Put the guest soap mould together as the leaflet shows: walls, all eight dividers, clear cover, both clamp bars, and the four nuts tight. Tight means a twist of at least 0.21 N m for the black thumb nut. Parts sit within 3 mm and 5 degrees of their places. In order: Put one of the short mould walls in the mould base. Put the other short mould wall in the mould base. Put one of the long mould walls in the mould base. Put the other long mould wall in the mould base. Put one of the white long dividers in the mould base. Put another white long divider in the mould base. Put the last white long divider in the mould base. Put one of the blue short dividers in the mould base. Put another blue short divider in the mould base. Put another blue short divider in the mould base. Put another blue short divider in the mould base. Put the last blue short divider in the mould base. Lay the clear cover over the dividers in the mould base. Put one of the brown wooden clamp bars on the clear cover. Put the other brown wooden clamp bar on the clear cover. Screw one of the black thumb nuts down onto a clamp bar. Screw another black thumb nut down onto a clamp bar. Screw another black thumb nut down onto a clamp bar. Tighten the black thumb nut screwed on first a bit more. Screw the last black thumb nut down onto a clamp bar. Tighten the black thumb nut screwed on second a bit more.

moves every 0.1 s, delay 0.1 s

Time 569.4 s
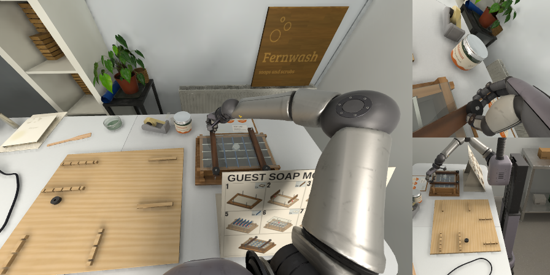C548 R507615365500600500453500588019t513524604i521556605m504556605r492534551e564537295 E494549

R499499499500514500500e477482496
R499499499500520499500r500501498
R499499499500526499500
R499499499500532499500t505522492i497488496m500489496r500501498
R499499499501535500500t507525490i497487495m500488495
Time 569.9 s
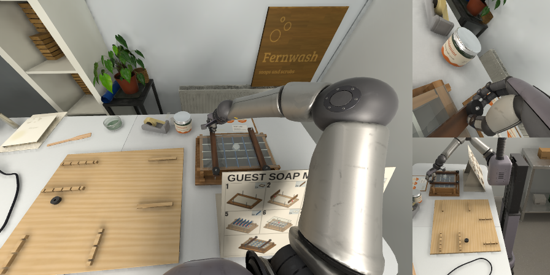C548 R507615365501600500472500596019t510524604i521556605m504555605r492535549e554530293 E494549

R500499499501537500500t508527488i497485495m500486494r500501499
R500499499500537500500
R500498499500538500500
R500499500500538500500t509527489
R500499500500538500500
